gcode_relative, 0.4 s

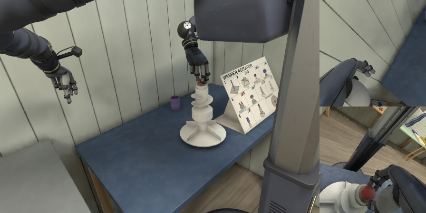R 311 -134 292, 0 0 -100, -91 41 0, 24, tips 10 27 124, 25 67 125, 5 64 124, -10 41 57, -21 40 52. L 560 331 321, 0 0 -100, -87 50 0, 68, tips 15 -5 124, 24 -88 125, 6 -88 125, -10 -40 66, -22 -39 59. Base. Camera -216 512 587, 71 -55 -44, -65 -75 -11

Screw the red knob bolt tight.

T1 G91 G1 X0.2 Y0.2 Z-1.1 A0.1 B-0.3 C-43.1 S9.1
T1 M100 (thumb) 1.7 0.6 -0.1
T1 M100 (index) -0.6 -1.0 -0.5
T1 M100 (middle) 0.2 -1.0 -0.7
T1 M100 (ring) -0.7 2.0 -1.4
T1 M100 (little) -0.4 1.0 -1.1
T2 G91 G1 X0.0 Y0.0 Z0.0 A0.0 B0.0 C0.0 S67.8
